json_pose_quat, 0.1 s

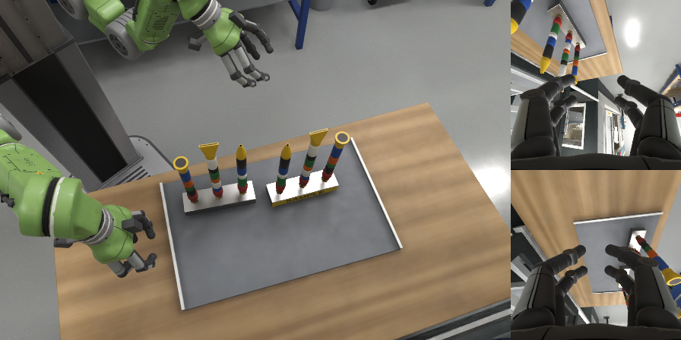R 633 -83 287, 11 17 -98, -84 54 0, 28, tips 19 -22 146, 18 22 147, -18 22 146, -18 -22 146. L 512 346 373, 49 41 -77, -64 77 0, 62, tips 19 39 146, 18 -39 147, -18 -39 147, -18 39 146. Base. Camera 912 -56 992, -32 31 -89, 69 73 1
{"right": {"position": [0.633, -0.083, 0.287], "rotation": [0.089, -0.475, 0.874, 0.050], "gripper": 0.028, "thumb": [0.019, -0.022, 0.146], "index": [0.018, 0.022, 0.147], "middle": [-0.018, 0.022, 0.146], "ring": [-0.018, -0.022, 0.146]}, "left": {"position": [0.512, 0.346, 0.373], "rotation": [0.321, -0.319, 0.884, 0.115], "gripper": 0.062, "thumb": [0.019, 0.039, 0.146], "index": [0.018, -0.039, 0.147], "middle": [-0.018, -0.039, 0.147], "ring": [-0.018, 0.039, 0.146]}, "base": [0.000, 0.000, 0.000]}

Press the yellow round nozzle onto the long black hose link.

{"done": true}
